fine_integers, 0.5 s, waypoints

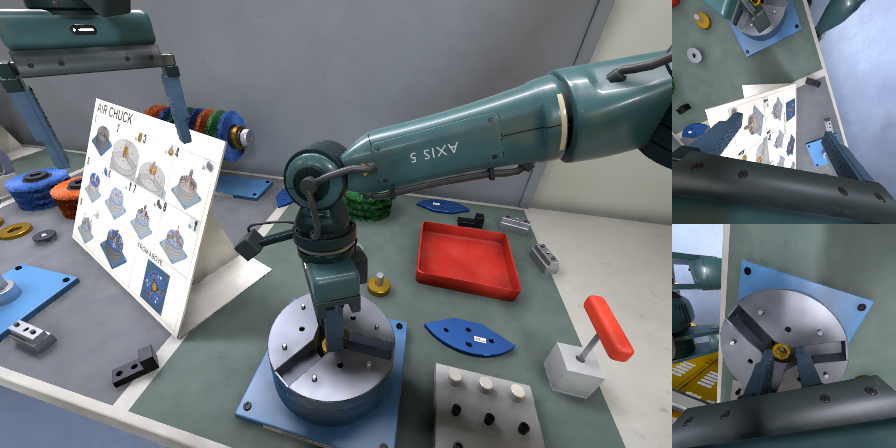R 364 7 68, -18 -4 -98, 95 24 -19, 29. L 450 233 289, 0 0 -100, -61 79 0, 110. Base. Head 0 34. Camera 118 0 407, 82 0 -57, 0 -100 0
36377,660,6755,-18537,-23761,2212,2925,44999,23301,28851,-10170,29698,34,11000,0,0,0,3,6020

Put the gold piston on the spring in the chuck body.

38413,-687,11499,-18698,-23916,1980,2929,44994,23300,28854,-10169,29698,35,11000,0,7,1,7,6019
